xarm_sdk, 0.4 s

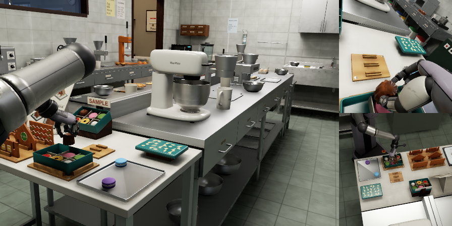R 587 -150 97, 32 7 -94, 23 -97 0, 18, tips 13 17 104, 13 60 105, 5 36 56, -8 35 50. Base. Camera -407 -485 441, 97 -2 -25, -1 -100 4
arm.set_servo_cartesian([586.6, -150.1, 96.5, 179.9, -19.2, 13.3])
arm.set_gripper_position(191)
arm.move_thumb(13.1, 17.5, 104.0)
arm.move_index(12.8, 59.9, 105.1)
arm.move_middle(5.5, 36.5, 56.0)
arm.move_ring(-8.3, 34.8, 49.9)
base.move(0.0, 0.0, 0.0)

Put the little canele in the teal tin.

arm.set_servo_cartesian([596.3, -108.7, 78.8, 180.4, -19.6, 12.8])
arm.set_gripper_position(35)
arm.move_thumb(12.6, 22.7, 103.4)
arm.move_index(13.4, 55.6, 104.2)
arm.move_middle(5.4, 36.5, 55.9)
arm.move_ring(-8.2, 34.8, 49.8)
base.move(-0.1, 0.0, 0.0)
